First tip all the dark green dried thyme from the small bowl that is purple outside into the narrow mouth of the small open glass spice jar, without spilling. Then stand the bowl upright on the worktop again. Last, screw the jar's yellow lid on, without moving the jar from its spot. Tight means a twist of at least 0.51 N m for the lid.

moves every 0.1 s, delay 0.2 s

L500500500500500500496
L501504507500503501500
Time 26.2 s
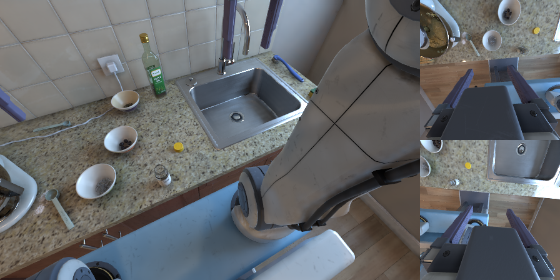C554 R516555341500600500590500544080e526505270 L404564299500600500590500544080e442504237

L504511518500506503495
L506520533501511504500
L509527545501516506493
L510533555502520507500
L512538563502523509493
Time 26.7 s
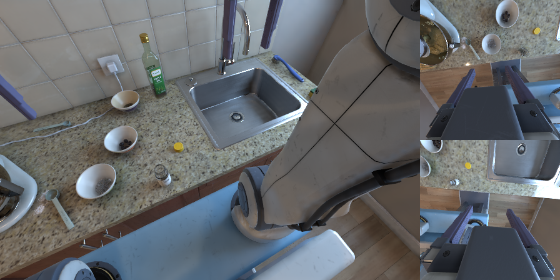C554 R516555341500600500590500544080e526505270 L405568306497600500593503537064e441504239

L512542568502524510500
L513544570502525510493
L512545571502525510500
L512545571503525509493
L511546571503525509500
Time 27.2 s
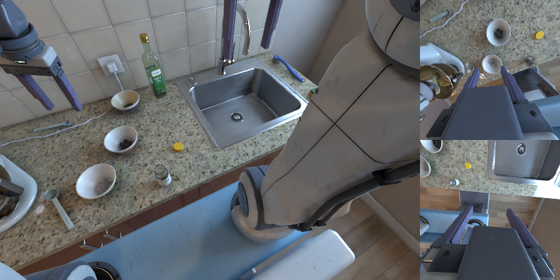C554 R516555341500600500590500544080e526505270 L410585333485599505599515504050e437507257

L511547571503525510493
L509548570502525510500
L509549569502526510500
L507549566502525509500
L506549562503524509500
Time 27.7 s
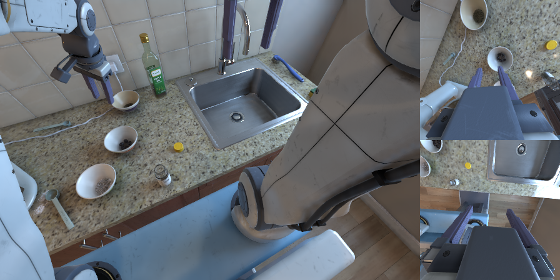C554 R516555341500600500590500544080e526505270 L414605362475596514591529470036e437517282

L503547557503522509500
L501545551503520508500
L499542545502517507500
L497540538502513505500
L494536530501508503500
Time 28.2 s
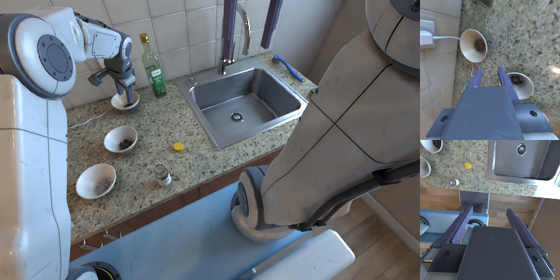C554 R516555341500600500590500544080e526505270 L417625386470592526573540444036e439535301

L493534523
L493525515
L496515508501501500500
hold
hold
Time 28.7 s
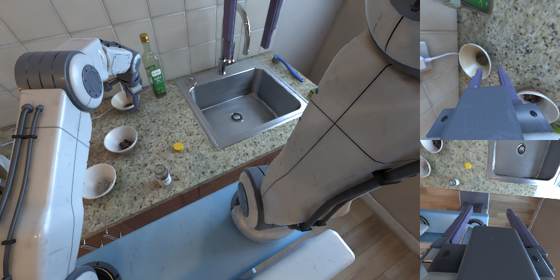C554 R516555341500600500590500544080e526505270 L415639397469591529566542438036e438551311

hold
hold
L496509502
L492519504500500500496
L489527506
L489527507500500500490
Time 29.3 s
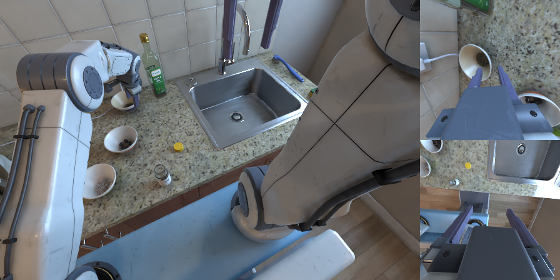C554 R516555341500600500590500544080e526505270 L414640398469590530565543438036e438552312

L491525506
L492522506500500500496
L494518505
L496513504
hold
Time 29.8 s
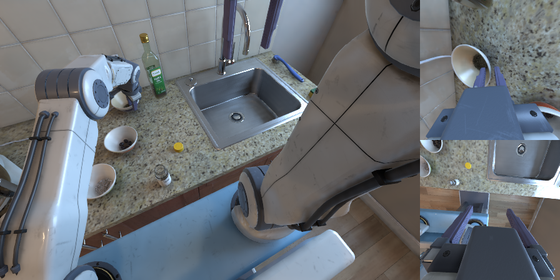C554 R516555341500600500590500544080e526505270 L410651400469590530565543437020e435561315

L499504501
hold
L499500501500500500496
hold
L500499500
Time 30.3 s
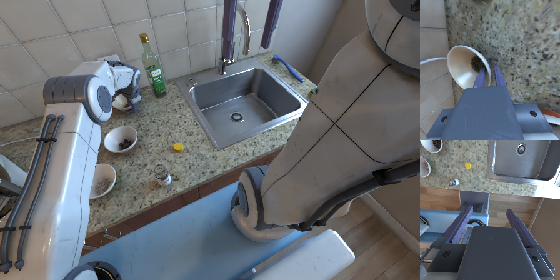C554 R516555341500600500590500544080e526505270 L409654402469590530565543437020e435565316

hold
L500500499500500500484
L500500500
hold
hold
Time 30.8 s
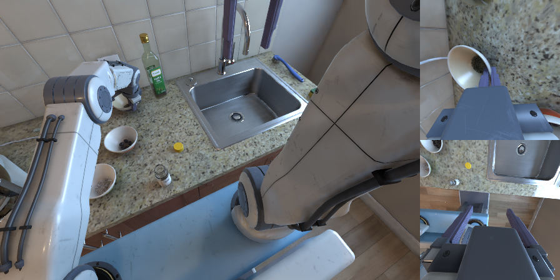C554 R516555341500600500590500544080e526505270 L409654402469590530565543437004e435565316

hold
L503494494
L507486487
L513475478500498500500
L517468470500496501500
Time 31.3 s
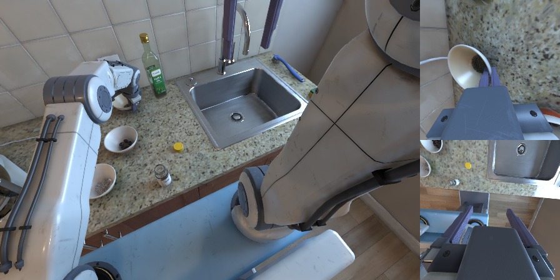C554 R516555341500600500590500544080e526505270 L409654401469590530565543437003e435565316

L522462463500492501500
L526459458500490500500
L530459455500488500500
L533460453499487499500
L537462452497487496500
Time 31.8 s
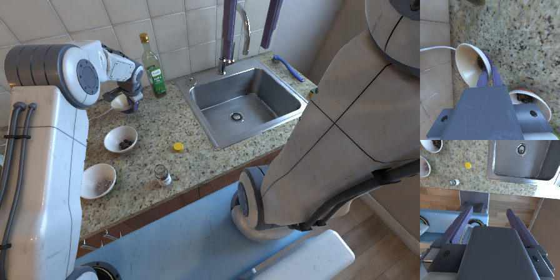C554 R516555341500600500590500544080e526505270 L416641389467590528569543442011e440545308

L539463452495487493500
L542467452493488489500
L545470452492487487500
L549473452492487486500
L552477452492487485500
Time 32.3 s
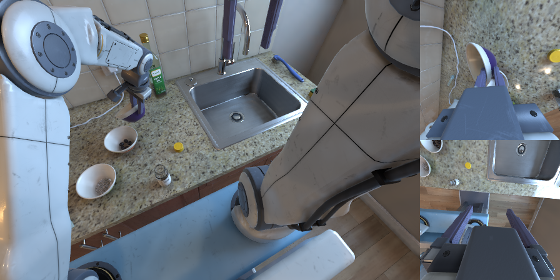C554 R516555341500600500590500544080e526505270 L431625369469593519581537455011e447528295

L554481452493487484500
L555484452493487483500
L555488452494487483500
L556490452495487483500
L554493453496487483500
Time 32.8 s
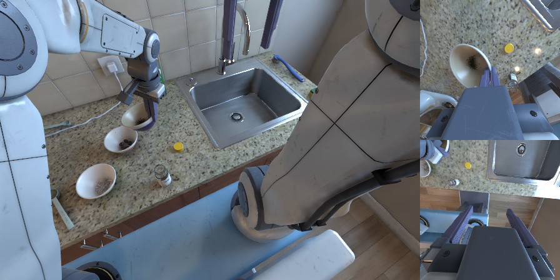C554 R516555341500600500590500544080e526505270 L453616349487599505594514469002e450518282

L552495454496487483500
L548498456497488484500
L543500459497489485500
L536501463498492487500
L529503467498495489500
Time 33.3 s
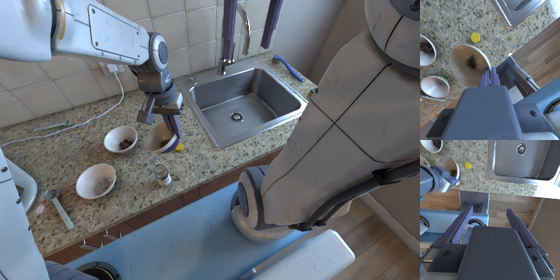C554 R516555341500600500590500544080e526505270 L474613330510599499599490486002e451511270

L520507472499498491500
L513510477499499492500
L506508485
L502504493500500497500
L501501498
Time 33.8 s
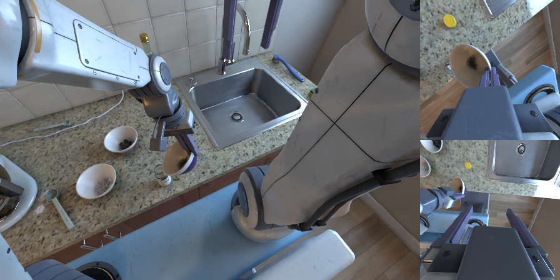C554 R516555341500600500590500544080e526505270 L486615316526597498596474494002e451509262

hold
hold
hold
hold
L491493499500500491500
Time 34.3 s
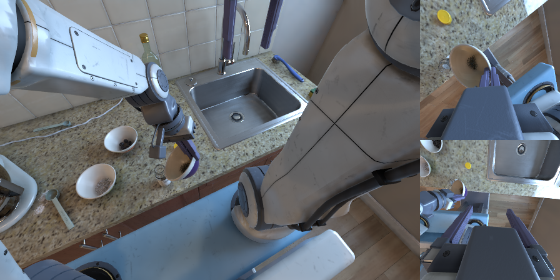C554 R516555341500600500590500544080e526505270 L487616314528596498596471494002e450508262

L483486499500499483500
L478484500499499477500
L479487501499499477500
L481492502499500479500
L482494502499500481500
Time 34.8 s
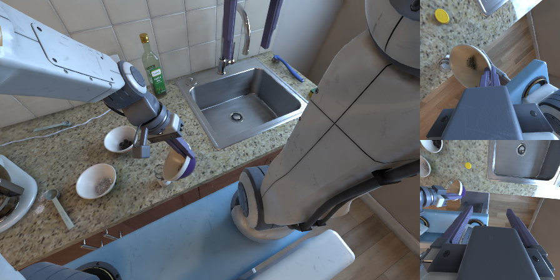C554 R516555341500600500590500544080e526505270 L483613314542591498590457495002e446508260

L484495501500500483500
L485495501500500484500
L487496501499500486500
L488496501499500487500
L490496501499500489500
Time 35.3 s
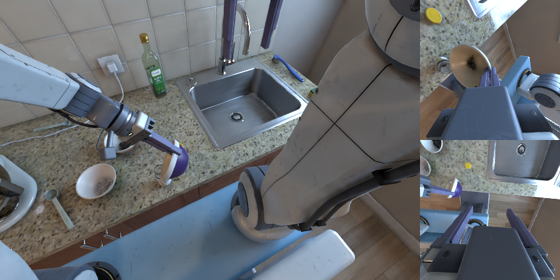C554 R516555341500600500590500544080e526505270 L475610314566575497575434496002e439509266

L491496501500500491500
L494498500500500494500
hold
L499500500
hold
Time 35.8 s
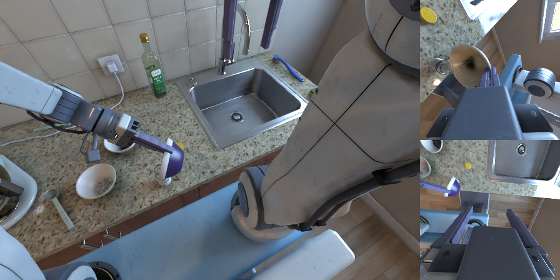C554 R516555341500600500590500544080e526505270 L471609315577564497564423496002e434512271

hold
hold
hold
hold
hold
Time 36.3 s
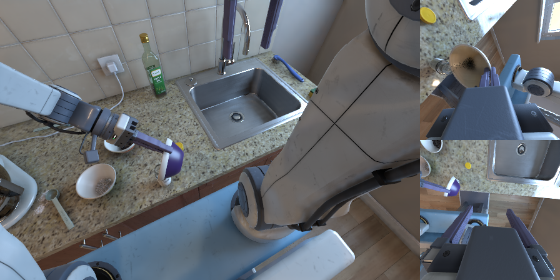C554 R516555341500600500590500544080e526505270 L471609315577563497563423496002e433512271

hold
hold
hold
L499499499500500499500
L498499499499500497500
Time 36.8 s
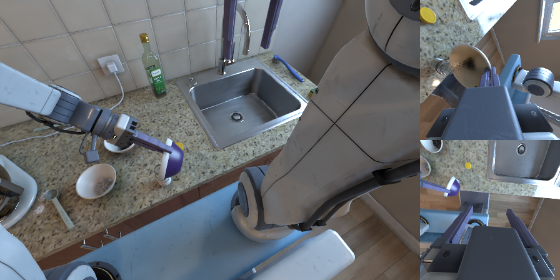C554 R516555341500600500590500544080e526505270 L471609315577563497563423496002e433512271

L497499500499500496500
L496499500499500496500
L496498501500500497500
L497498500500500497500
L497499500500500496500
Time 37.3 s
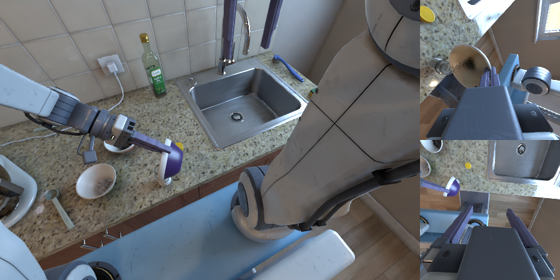C554 R516555341500600500590500544080e526505270 L470609315580560496560420497002e432513273

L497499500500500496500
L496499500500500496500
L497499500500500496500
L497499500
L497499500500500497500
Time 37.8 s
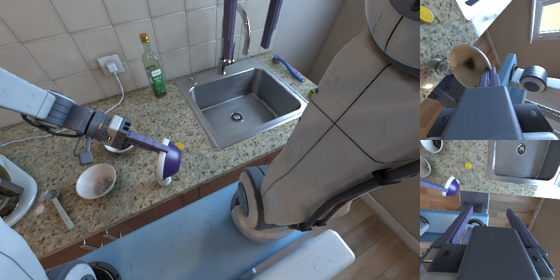C554 R516555341500600500590500544080e526505270 L468608315583556496556417497002e430514275

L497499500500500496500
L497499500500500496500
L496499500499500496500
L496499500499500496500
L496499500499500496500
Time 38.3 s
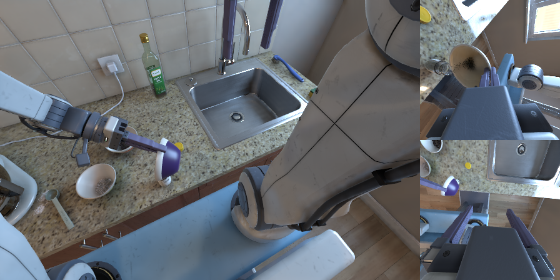C554 R516555341500600500590500544080e526505270 L467608315585552496552415497002e428516277

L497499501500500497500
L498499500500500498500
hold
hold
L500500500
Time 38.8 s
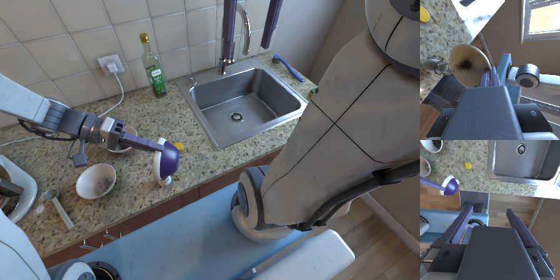C554 R516555341500600500590500544080e526505270 L466608315588548496548412498002e426517278

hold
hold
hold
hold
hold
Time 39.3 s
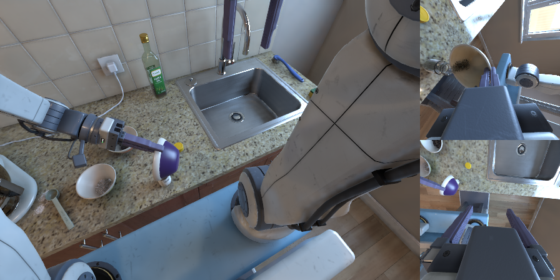C554 R516555341500600500590500544080e526505270 L465608315588547496547412498002e425517279

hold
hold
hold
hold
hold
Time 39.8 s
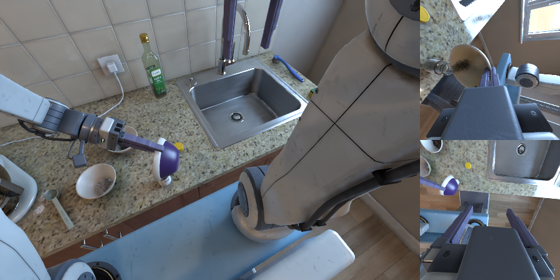C554 R516555341500600500590500544080e526505270 L465608315588547496547412498002e425517279

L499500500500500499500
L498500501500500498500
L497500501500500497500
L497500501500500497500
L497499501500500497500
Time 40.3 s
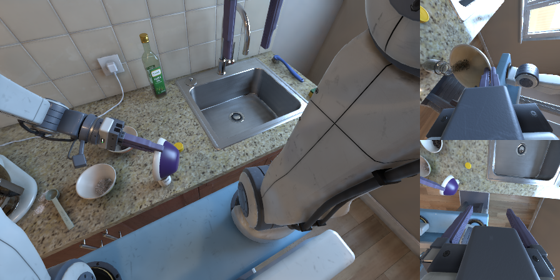C554 R516555341500600500590500544080e526505270 L465608315588547496547412498002e425518279

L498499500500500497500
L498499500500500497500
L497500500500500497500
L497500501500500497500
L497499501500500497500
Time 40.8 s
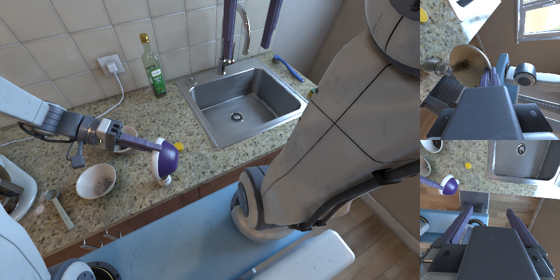C554 R516555341500600500590500544080e526505270 L464608316590543496543410498002e423519281

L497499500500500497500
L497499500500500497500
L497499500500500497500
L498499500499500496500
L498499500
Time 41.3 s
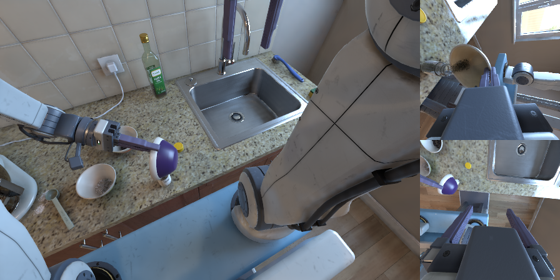C554 R516555341500600500590500544080e526505270 L463607316592539496539408498002e421521282

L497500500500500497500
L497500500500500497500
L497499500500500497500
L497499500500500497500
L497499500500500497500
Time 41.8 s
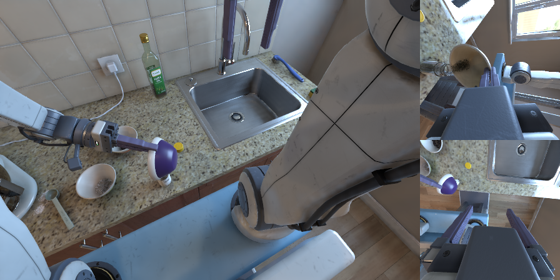C554 R516555341500600500590500544080e526505270 L462607316594535496535406499002e419523284

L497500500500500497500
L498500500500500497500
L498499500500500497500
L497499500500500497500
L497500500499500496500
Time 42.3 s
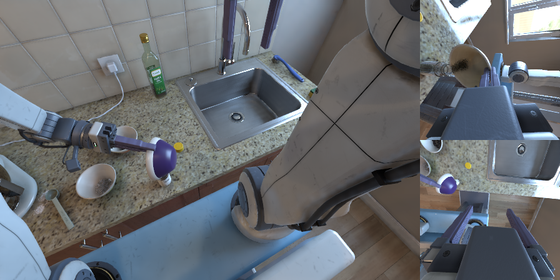C554 R516555341500600500590500544080e526505270 L460607316595531496531405499002e417524285

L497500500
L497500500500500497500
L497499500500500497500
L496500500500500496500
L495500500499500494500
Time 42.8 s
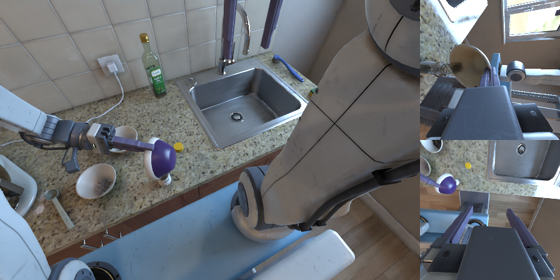C554 R516555341500600500590500544080e526505270 L459607316596526495526404499002e415526287

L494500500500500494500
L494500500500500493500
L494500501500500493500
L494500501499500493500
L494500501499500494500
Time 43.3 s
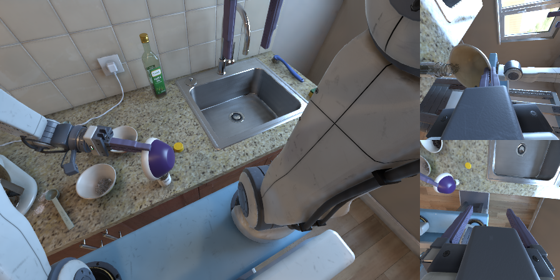C554 R516555341500600500590500544080e526505270 L457607316598519495519402499002e412530289

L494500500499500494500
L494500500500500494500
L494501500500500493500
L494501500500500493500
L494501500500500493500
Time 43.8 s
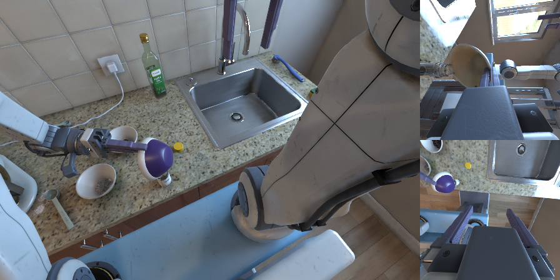C554 R516555341500600500590500544080e526505270 L455607316599510495510401500002e408535292

L494501500500500494500
L495501500499500494500
hold
L498500500
hold
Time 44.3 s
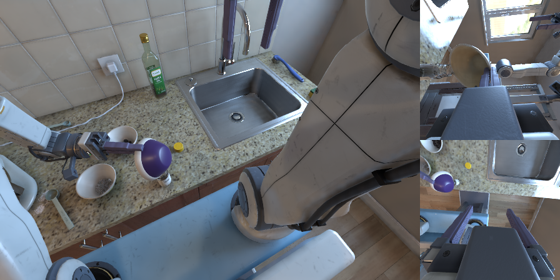C554 R516555341500600500590500544080e526505270 L452608316600501495501400501002e405540294

hold
hold
hold
hold
hold
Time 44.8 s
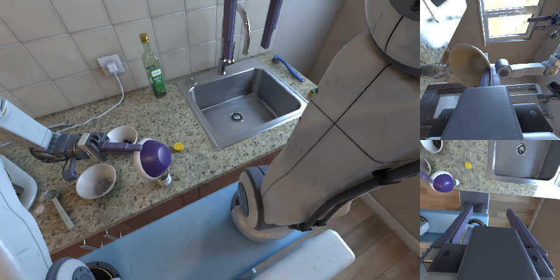C554 R516555341500600500590500544080e526505270 L452608316600499495499400501002e404541295

hold
hold
hold
hold
L502491500501500502500
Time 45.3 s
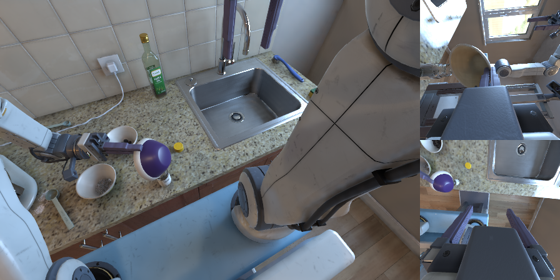C554 R516555341500600500590500544080e526505270 L452608316600499495499400501002e404541295

L505481500501500506500
L509469501501500512500
L510461504501500516500
L506455513502503522500
L499455524502507526500
